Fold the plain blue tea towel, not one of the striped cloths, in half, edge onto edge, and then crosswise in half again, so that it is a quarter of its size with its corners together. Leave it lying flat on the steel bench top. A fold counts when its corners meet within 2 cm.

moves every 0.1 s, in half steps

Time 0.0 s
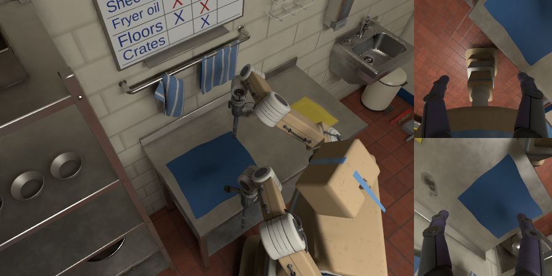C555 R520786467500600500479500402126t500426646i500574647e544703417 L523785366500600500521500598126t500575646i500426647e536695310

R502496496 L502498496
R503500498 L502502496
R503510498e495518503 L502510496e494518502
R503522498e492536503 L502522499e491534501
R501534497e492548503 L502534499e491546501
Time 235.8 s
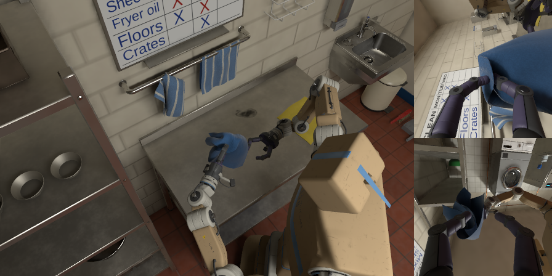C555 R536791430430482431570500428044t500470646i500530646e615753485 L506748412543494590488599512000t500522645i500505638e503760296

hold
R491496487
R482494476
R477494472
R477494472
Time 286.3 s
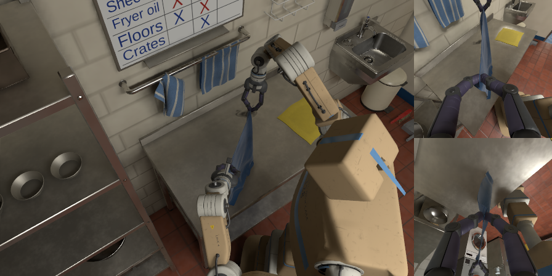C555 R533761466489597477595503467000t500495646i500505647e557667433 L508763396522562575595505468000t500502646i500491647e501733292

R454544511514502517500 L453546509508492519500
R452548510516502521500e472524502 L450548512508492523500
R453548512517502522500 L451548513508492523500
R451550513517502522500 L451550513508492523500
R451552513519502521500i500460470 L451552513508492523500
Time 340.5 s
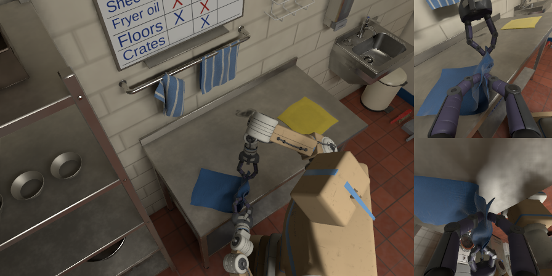C555 R532835424492593463598500479002t500494646i500513646e537727417 L526832392510535593595523482000t500507647i500491649e535829279

R529524497496500501500 L541538492504504514500
R527522497e487528516 L537532495503504512500
R525520498498500501500e483534507 L534528497503504508500
R516512499e488526503 L519516497502502503500
R506502498 L508504497501500502500
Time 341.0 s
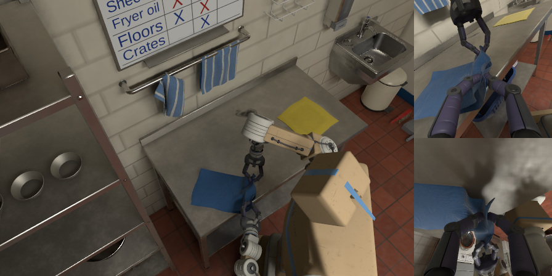C555 R538842424491592461598500479002t500494646i500513646e534734421 L534840391510533594592532479000t500507647i500491649e544833275

hold
hold
hold
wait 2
R483484499 L483486499498498494500
R464472500504502499500 L463472498495498489500
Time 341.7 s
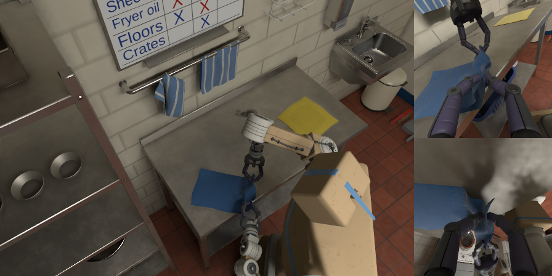C555 R537841424491592461598500479002t500494646i500513646e534733420 L533839391509533594593530480000t500507647i500491649e543833275

R456468498506502498500 L454466499494498484500
R456470498506502498500 L454466499494496484500
R458470499504502499500 L453468502494494484500
R460472500504500499500 L452470503493494483500
R461476502507500500500 L452472503493494483500
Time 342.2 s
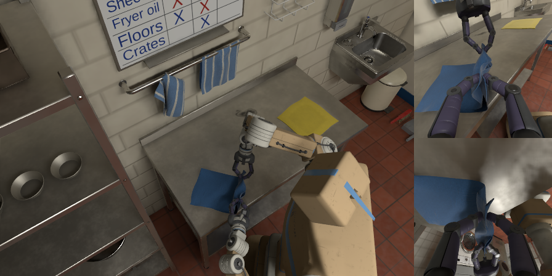C555 R525833424492594465598500478002t500494646i500513646e537728412 L520832391511537592597515482000t500507647i500491649e531826280

R461480502507500500500 L448474505493494483500
R463486503506500498500 L448480505493494486500
R464490504504500499500e502496503 L451488506495494489500
R463496505506500501500e500498507 L452496508496494491500
R463500505506502501500e494506506 L454504507497496495500
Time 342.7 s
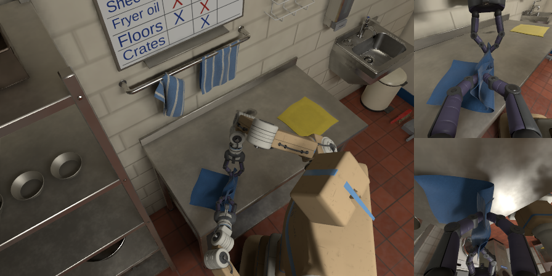C555 R514831426493595471598500478002t500494646i500513646e538727410 L506828393511540591599502487000t500507647i500491649e522819285

R467508505504500499500e490516507 L456514505499498498500
R467512505504500499500e488520508 L460520505
R469516504504500499500e487522509 L464522504
R473516503e488522511 L467522505
R476518504503500501500 L470524505
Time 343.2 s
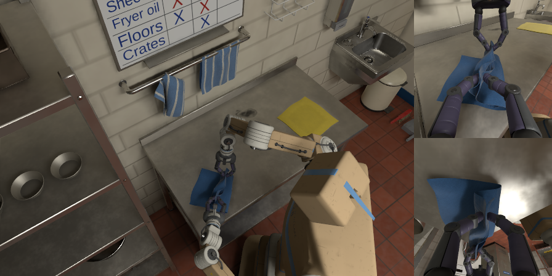C555 R505835427495596474598500478002t500494646i500513646e535731412 L495834395511540591599501487000t500507647i500491649e518814288

R477518506 L473520506
R487510502503500501500 L482510502
hold
hold
hold
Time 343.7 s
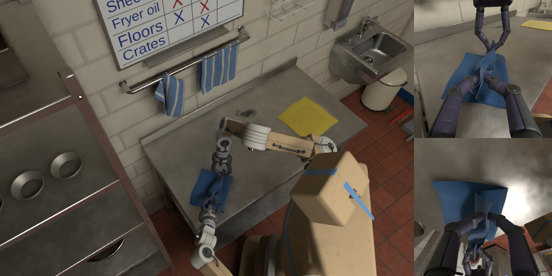C555 R501837428495597476598500478002t500494646i500513646e534734412 L491837397511541591599501488000t500507647i500491649e517812290

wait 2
R502498499
R502498499 L502498499
R493502500503502501500 L490504499499498498500
R482508502e488526501 L478510500499496498500
R478512503503502501500e484536498 L472514502499494498500
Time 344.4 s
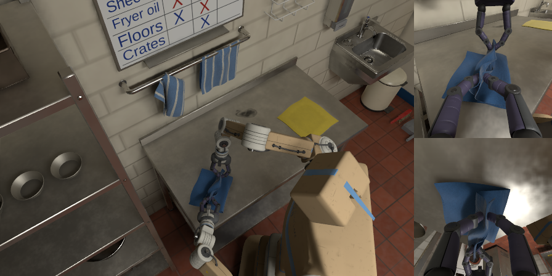C555 R499839428494597477597500477002t500494646i500513646e533736412 L488838397510541591599500489000t500507647i500491649e516811291

R476514504504504499500e487532502 L469514504499494498500
R479512504e490526507 L469514504498494501500
R481510503503504501500e491526511 L471516503498494501500
R481510503503504501500e491526508 L473514503497494499500
R482510502503504501500t500515492i500478490e491526508 L473514503497496499500
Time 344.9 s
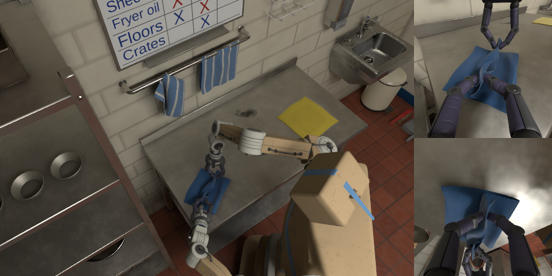C555 R493843430494598480596500474003t500494646i500513646e530743412 L480843399506542591600499494000t500507647i500491649e514806296

R485510503t500517490i500475487e492526513 L476512504497496502500
R488510503t500520489i500471485e493524514 L479512504497496502500
R491508504t500522487i500468482e493524512 L483512507497496499500
R491508504t500524485i500465479e493524512 L481512503e493444550
R492508503t500525484i500463477e494524513 L482514502497496499500e499448553
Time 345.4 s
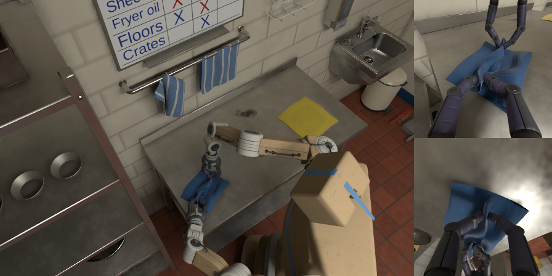C555 R489846431494598480596500473002t500495645i500513646e529748414 L474847401504543590600499496000t500507647i500491649e512797306

R494508502e496522512 L480508499e506460549
R498506501 L488500496498498501500e507478532
Le502492511
Ri500464478
hold
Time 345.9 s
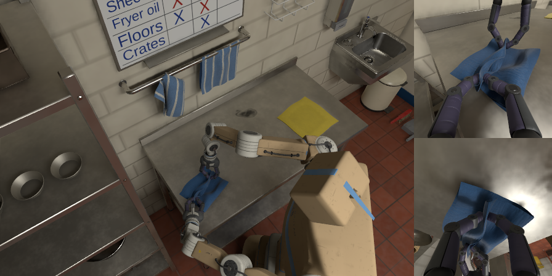C555 R487847431494598480596500473002t500494645i500512645e528750415 L470848402503544590600499496000t500507647i500491649e513791313

hold
R506502501 L504492495
R506506501499500498500 L503486498e493500490
R504508502 L504482499e490504481
R502508503 L505478497e488506474
R502508503 L506478494e490504478
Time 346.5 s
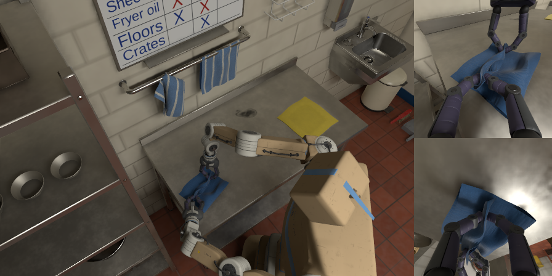C555 R487849432495598479596499472002t500494646i500512645e528752416 L470846403503544590600499497000t500507647i500491649e511792309

R503506501 L506478491500500500500e492502484
R504506499e497520499 L504480492e495500489
R506508501e496522498 L506484494
R506508501
L503494493
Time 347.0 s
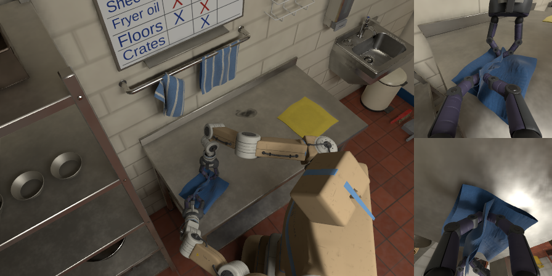C555 R486850432494598480596500472001t500494645i500512645e527754416 L470842402503544590600499496000t500507647i500491649e510792306

R506508501
hold
hold
R506506501502496499500 L503492493
R506508501502490499500 L503490491501498502500
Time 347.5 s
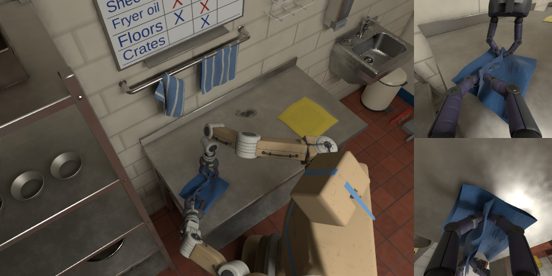C555 R486850432495598479596499473001t500494645i500512645e527755417 L470842402504544590600499496000t500507647i500491649e510792306

R506508501501486502500
R506506501501484502500 L503496493
R507508503500484500500
R507508503502482499500 L501498494
R507506503502482499500 L501498494
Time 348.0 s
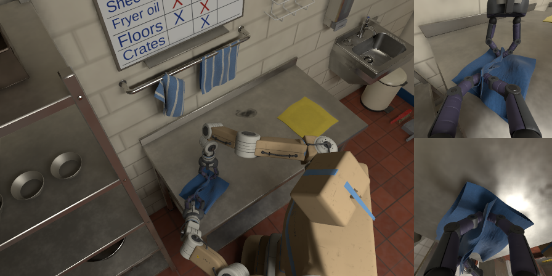C555 R486850432497598479599500487002t500494645i500512645e527756418 L471843402503544590600500497000t500507647i500491649e510794305

R507506503500482500500 L501498494
R507508503500484500500 L501498494
R507508503502486499500 L501498494
R507506503503490501500
L501496494
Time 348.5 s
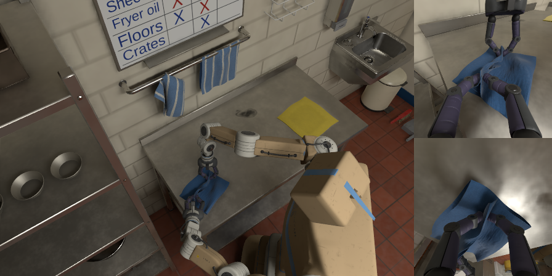C555 R486850431500598479600500499002t500494645i500512645e527757419 L471843402503544590600500497000t500507647i500491649e510793305

hold
hold
R508506502500504500500t500525484i500465479
R508504502500510500500t500510493i500480490
R508502502500514500500t500478502i500514502
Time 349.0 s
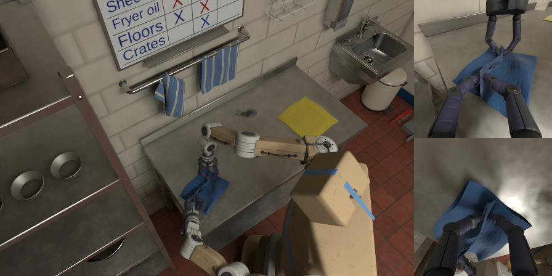C555 R486850432499598479600500494003t500491645i500511644e527757419 L470844402503544590600500497000t500507647i500491649e510793306

R507498500500514500500t500461502i500539502
R506492498500512500500t500456500i500546502
R505488497500512500500t500462496 Lt500470481
R505484497500512500500t500478496i500521497
R507482496500514500500t500497499i500505499
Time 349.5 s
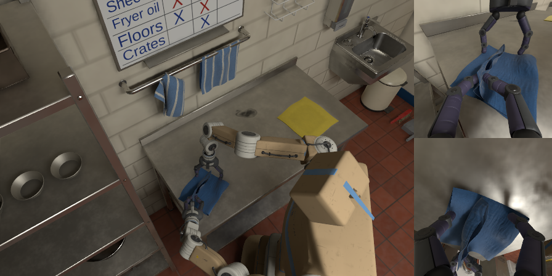C555 R487848432497598479598500482102t500439644i500557646e527754417 L470843402503544590600500497000t500507647i500491649e510794305

R507482496502514499500t500506501i500498500
R507484496502512499500t500507502
R507486496500512500500
R507488496500514500500
R504488495500514500500
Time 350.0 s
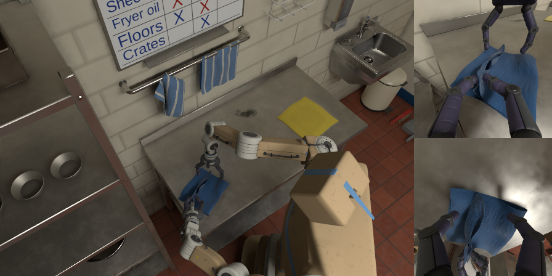C555 R488845431494598480595499470092t500446646i500554646e528751414 L470843402503544590600500497000t500507647i500491649e510794305

R506490494500512500500i500499500
R507494496500508500500
hold
R505498497
hold
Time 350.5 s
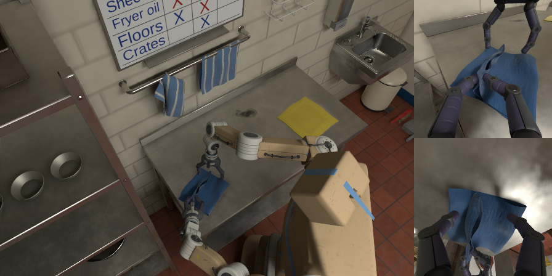C555 R488844431493598480594499466091t500446646i500553646e528750412 L470843402503544590600500497000t500507647i500491649e510794305

R506496494
hold
R505496497
R505498497
R507498496
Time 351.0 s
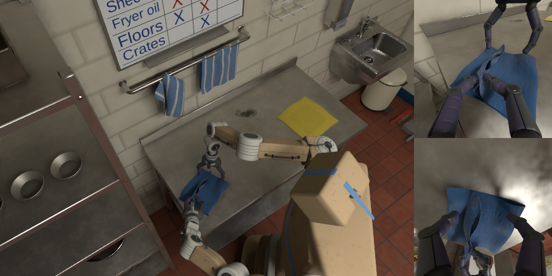C555 R489844430494598480594499466091t500446646i500553646e528749411 L470843402503544590600500497000t500507647i500491649e510794305

hold
R505496497
R505496497
R507498496
hold
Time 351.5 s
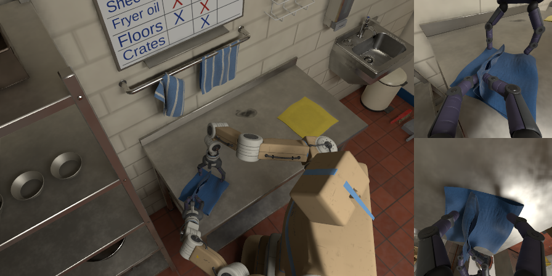C555 R490844429493598480594499466091t500446646i500553646e528749410 L470843402503544590600500497000t500507647i500491649e510794305

R503500498
R503502498
hold
hold
hold
R493498497501500502500
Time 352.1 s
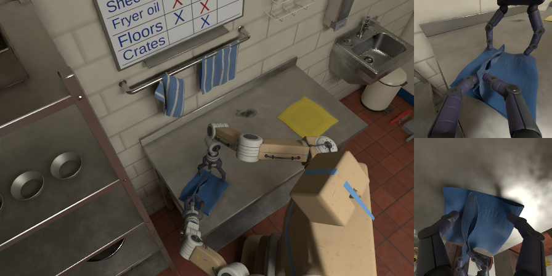C555 R490845429493598480594499466091t500446646i500553646e528750410 L470843402503544590600500497000t500507647i500491649e510794305

R485500496
R485506496
R489510498
R494514499
R497514499
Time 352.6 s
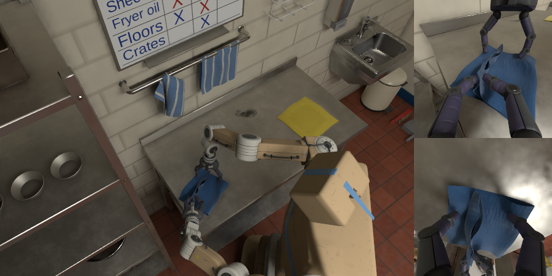C555 R486848429493598481594500466091t500446646i500553646e528752412 L470843402503544590600500497000t500507647i500491649e510794305

R502514499
R503510498
R503506498
R503504498
hold
Rt500501500
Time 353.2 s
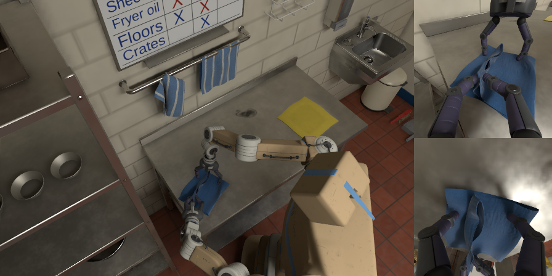C555 R486850429493598481594500466091t500446646i500554646e527754413 L470843402503544590600500497000t500507647i500491649e510794305

Ri500499501
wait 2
R504504499501496502500i500499501 L506494498
R506506501501492502500 L504494499500502500500
R507506503501490502500 L504492499
R506506506501488502500 L506492498
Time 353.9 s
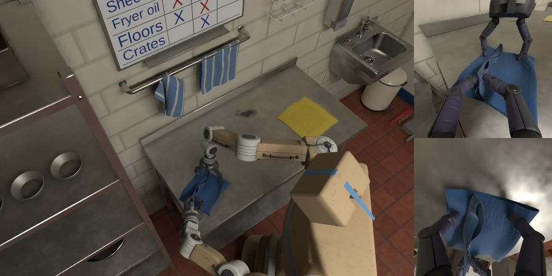C555 R486850429494598480596500471091t500446646i500554646e527755414 L470843402503544590600500496000t500507647i500491649e510792307

R506506506501486502500 L509492499
R508506504501486502500i500498502
R509506506501486502500 L506496498
R507506507501486502500 L506500498
R506506506501486502500i500498501 L508500497
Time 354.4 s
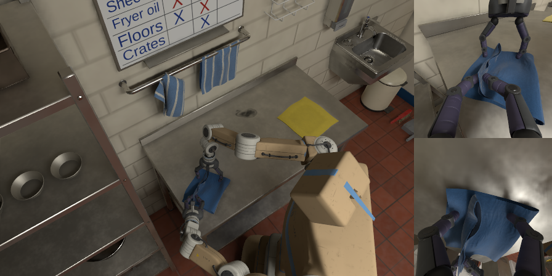C555 R487850431497598479598499482091t500446646i500554647e527756416 L470843402503544590600500496000t500507647i500491649e510792307

R506506506501488502500t500501500i500499500 L508500497
R507506503502492503500t500505500i500494500
Rt500509500i500488500
R504506502501498502500
R503506501t500505500i500492500
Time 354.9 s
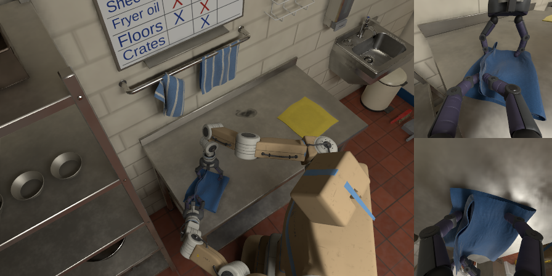C555 R487850431498598479599499487079t500453646i500548646e527756417 L471843402503544590600500496000t500507647i500491649e510793306

hold
Ri500497500
hold
L508496497
L509494496
Ri500498501
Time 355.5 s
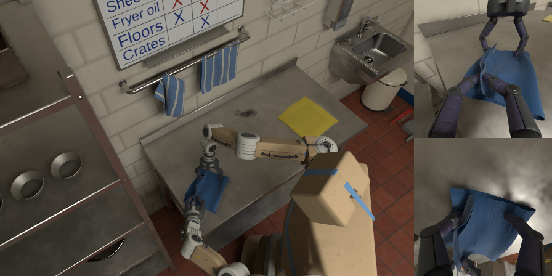C555 R487850431498598480599500487078t500453646i500548646e527756417 L471843402503544590600500496000t500507647i500491649e510794305

hold
hold
R506504501501496502500 L502500499
R508502502501494502500 L499502498
R508502502500492500500 L501502497501500502500
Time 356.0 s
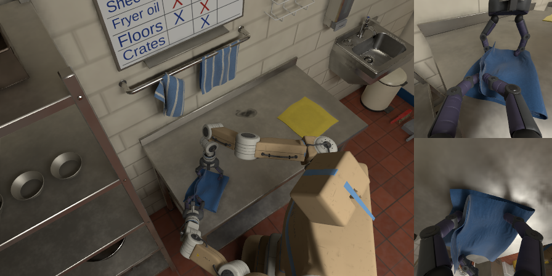C555 R488850432498598480599500490077t500454646i500547646e527756416 L470844402503544590600500496000t500507647i500491649e510792307

R508502502500490500500 L502502496
R509502503501488502500 L504504495
R509502503501488502500 L504506495
R509502503501488502500 L504508495
R509504503500488500500t500502500 L504508495e504500509
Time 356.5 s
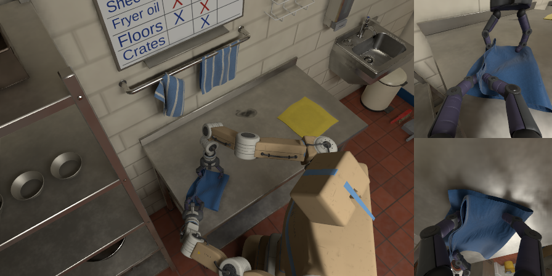C555 R489850432500598479600500500074t500454646i500544646e527757417 L470846402503543590600500496000t500507647i500491649e511791310

R509504503500488500500 L504508495e502504503
R508502504501490502500i500501501 L504508495
Rt500503500i500500501
hold
Rt500503500
hold
R506504501i500500501
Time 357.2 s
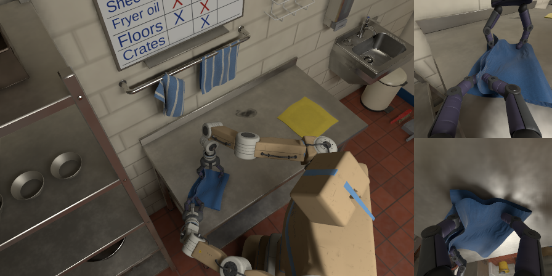C555 R489850433501598479600500505069t500457646i500542646e527758418 L470848402503543590600500496000t500506647i500491649e512792311

Rt500502500
R503502501
R501498502
R498492501t500502500
R492486503501504502500 L507496496
R487482502501508502500
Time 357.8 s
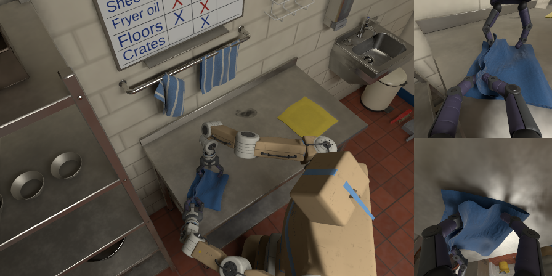C555 R488849434501598480600500504067t500459646i500542647e527757419 L470848402503543590600500496000t500506647i500491649e512792311

R482478502500512500500i500499499
R481478503500514500500t500490500i500509499
R478480503498514501500t500487500i500511500
R478482503498514501500i500510500
R479482502500514500500
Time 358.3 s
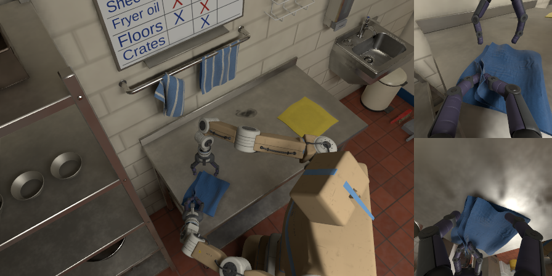C555 R482845435498598479600500492087t500447646i500551647e528756425 L470849402503544590600500496000t500506647i500491649e512792311

R486486500501512502500t500499500
R494492499
hold
R505496497500500500500
hold
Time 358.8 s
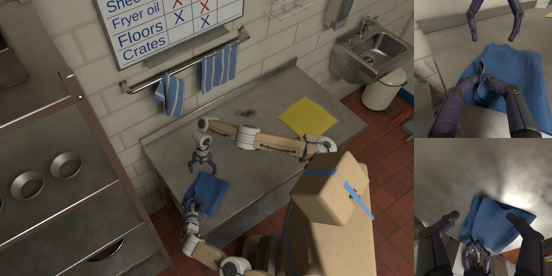C555 R479843436497598480599500486090t500447646i500553647e528756427 L470848402503544590600500496000t500506647i500491649e512792311

hold
R508496494 L507500496
R511494495 L507504496
R514490493500502500500 L507506496
R519490492 L507506496
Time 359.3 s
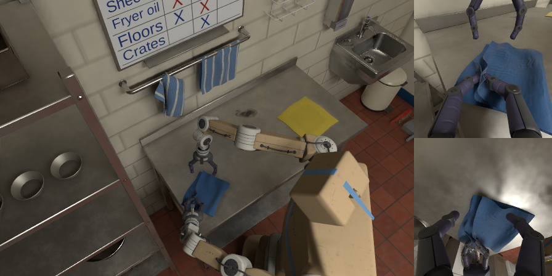C555 R480842435497598479599500486090t500447646i500553647e528755425 L470850402503543590600500496000t500506647i500491649e513792313

R522492490500504500500 L507506493e502508496
R522492490 L510504493e496510486
R522494490502504499500 L517504493
R522496490 L524502493499502498500
R523496492500504500500 L532500493
